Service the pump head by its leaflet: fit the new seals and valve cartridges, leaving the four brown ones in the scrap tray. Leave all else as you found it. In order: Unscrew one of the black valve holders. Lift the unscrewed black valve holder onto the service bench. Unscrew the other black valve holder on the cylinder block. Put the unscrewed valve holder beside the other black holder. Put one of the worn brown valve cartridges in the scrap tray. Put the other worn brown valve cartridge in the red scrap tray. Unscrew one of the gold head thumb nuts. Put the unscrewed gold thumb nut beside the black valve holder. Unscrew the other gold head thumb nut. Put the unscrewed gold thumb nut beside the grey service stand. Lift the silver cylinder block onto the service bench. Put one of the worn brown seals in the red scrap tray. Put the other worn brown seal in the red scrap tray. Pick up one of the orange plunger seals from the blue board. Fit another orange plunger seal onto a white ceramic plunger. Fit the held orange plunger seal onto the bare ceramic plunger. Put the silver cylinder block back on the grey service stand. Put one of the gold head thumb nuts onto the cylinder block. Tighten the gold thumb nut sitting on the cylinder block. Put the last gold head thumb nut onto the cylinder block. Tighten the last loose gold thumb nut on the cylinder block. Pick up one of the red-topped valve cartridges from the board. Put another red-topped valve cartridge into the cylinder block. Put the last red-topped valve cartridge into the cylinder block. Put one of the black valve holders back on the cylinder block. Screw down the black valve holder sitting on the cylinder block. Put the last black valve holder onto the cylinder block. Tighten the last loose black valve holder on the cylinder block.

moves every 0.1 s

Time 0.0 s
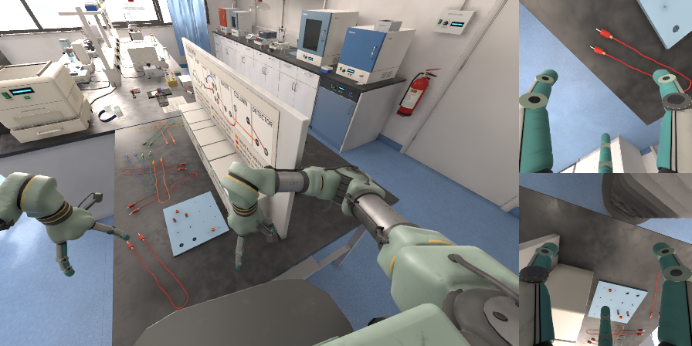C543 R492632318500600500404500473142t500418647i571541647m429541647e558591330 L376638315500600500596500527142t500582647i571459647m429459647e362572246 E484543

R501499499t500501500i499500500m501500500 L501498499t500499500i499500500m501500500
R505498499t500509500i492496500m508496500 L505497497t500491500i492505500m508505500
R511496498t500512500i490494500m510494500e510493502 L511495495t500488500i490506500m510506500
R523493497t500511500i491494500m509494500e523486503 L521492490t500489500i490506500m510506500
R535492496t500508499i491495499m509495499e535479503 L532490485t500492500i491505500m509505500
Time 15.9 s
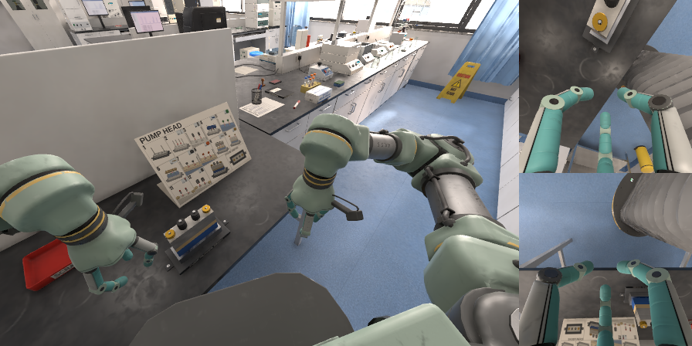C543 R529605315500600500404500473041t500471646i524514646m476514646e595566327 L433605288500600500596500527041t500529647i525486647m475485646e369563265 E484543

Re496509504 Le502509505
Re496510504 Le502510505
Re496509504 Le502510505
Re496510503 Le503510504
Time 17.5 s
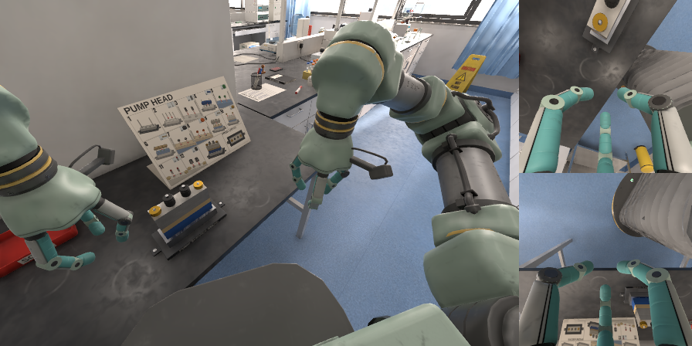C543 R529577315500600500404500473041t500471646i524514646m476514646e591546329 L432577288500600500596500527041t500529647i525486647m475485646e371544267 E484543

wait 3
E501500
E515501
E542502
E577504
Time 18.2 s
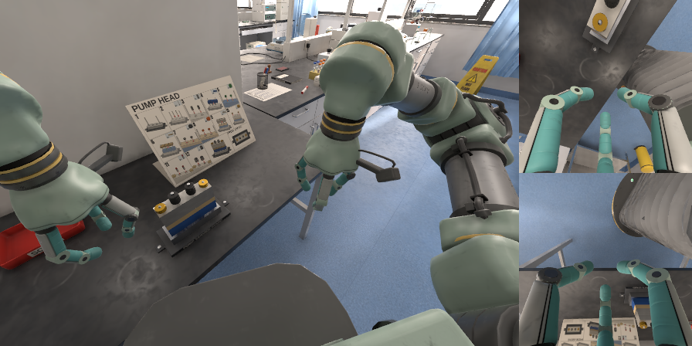C544 R533577313500600500402500478041t500471646i524514646m476514646e597546324 L436577292500600500598500521041t500529647i525486647m475485646e373544274 E488544

E608505
E629506
E635506
E625506
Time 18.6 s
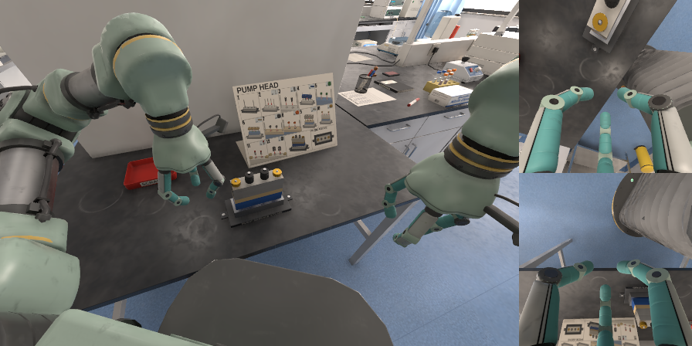C545 R570577288500600500404500527041t500471646i524514646m476514646e630545267 L473577315500600500596500472041t500529647i525486647m475485646e410543329 E516545

R500499499 E600504
E565503
hold
hold
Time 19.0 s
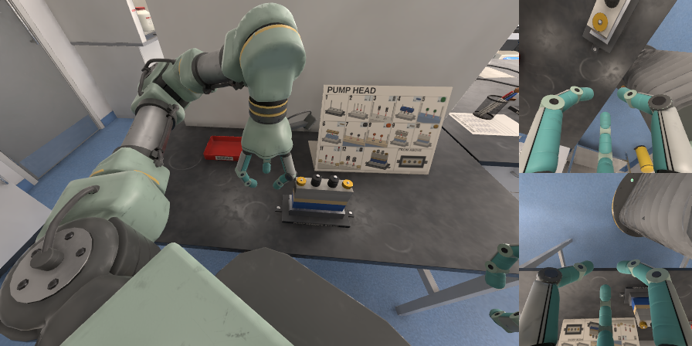C546 R586576260500600500419500559041t500471646i524514646m476514646e635545220 L504576319500600500581500441041t500529647i525486647m475485646e450543354 E536546

hold
hold
hold
hold
L507500501500513500500t500497500i498501500m502501500
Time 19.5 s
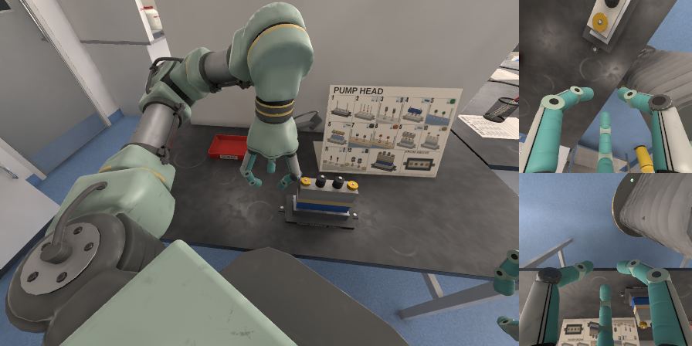C546 R586576259500600500420500560041t500471646i524514646m476514646e635545218 L506576319500600500580500440041t500529647i525486647m475485646e452543355 E537546

L515502504500528500500t500496498i495503498m505503498
L527505509500547500500t500486495i483510493m517510493
L535508512500560500500t500496499i496503499m504503499
L541510514500568500500t500490497i488507495m512507495
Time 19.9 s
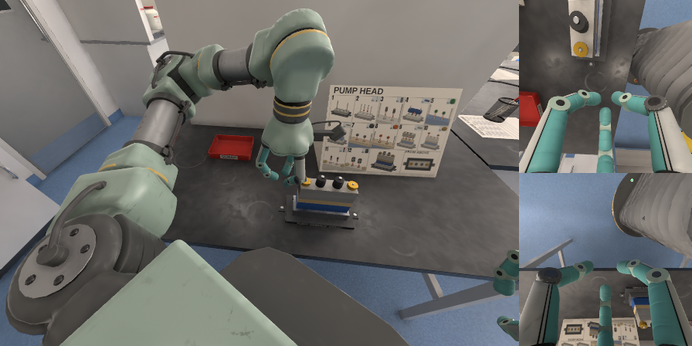C546 R586576259500600500420500560041t500471646i524514646m476514646e635545218 L514578322500600500540500408020t500519644i515491643m485491643e456540355 E537546

L543510515500571499500t500507503i508495504m492496504e527491498
L544510514500573499500e530491497
L544510514500573499500e532492496
L543510514500573499500
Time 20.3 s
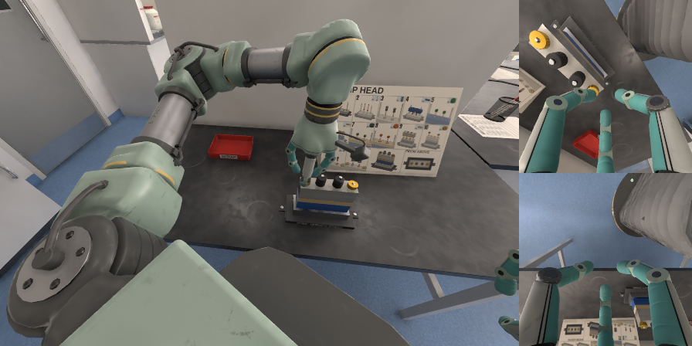C546 R586576259500600500420500560041t500471646i524514646m476514646e635545218 L529582327499600499462499408033t500525646i521487646m479488646e465536354 E537546

L540510514500571499500
L533511511501559499500i501500500m499499500
L524512508501545499500
L514509504501527499500
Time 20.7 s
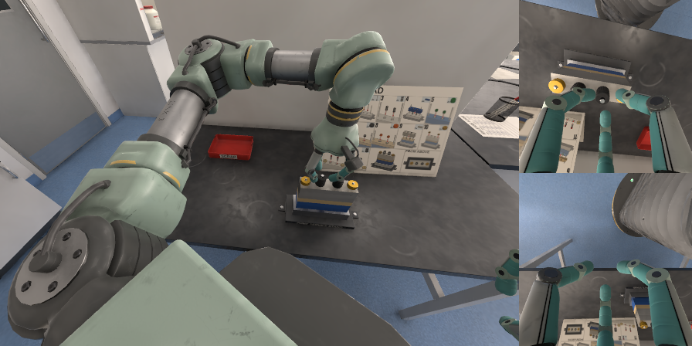C546 R586576259500600500420500560041t500471646i524514646m476514646e635545218 L539585330500600500414499448035t500526647i522487647m478487647e473533353 E537546

hold
hold
hold
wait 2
L498501499
